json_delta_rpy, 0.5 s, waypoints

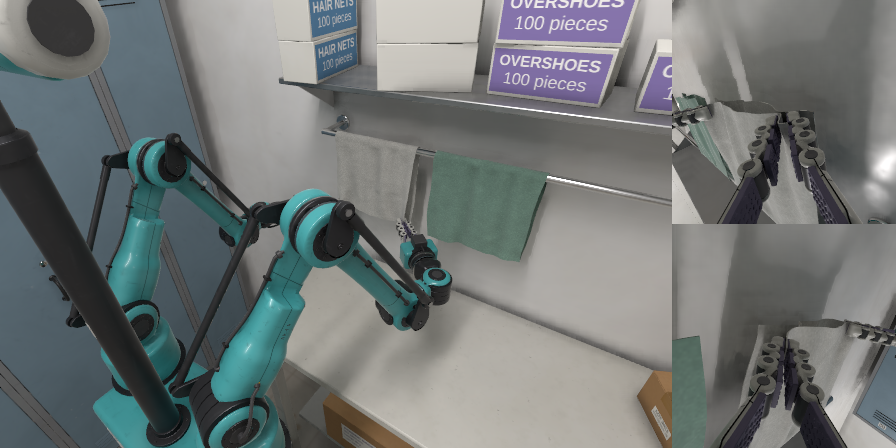R 666 -172 264, 71 71 0, -71 71 0, 2. L 677 40 260, 71 -70 0, 70 71 0, 9. Camera -121 -573 868, 64 52 -56, 60 -80 -7

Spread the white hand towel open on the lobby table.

{"right": {"grip": 0.00}, "left": {"rotation": {"roll": 0.0, "pitch": -0.1, "yaw": 0.0}, "grip": 0.00}}
